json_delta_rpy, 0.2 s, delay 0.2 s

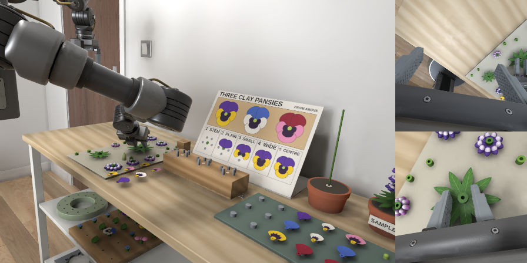R 605 -96 35, 67 31 -68, 42 -91 0, 31. L 582 214 316, 0 0 -100, 34 -94 0, 110. Base. Camera -183 -893 399, 81 53 -26, 56 -82 6

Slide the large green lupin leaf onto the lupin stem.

{"right": {"grip": 0.08}}
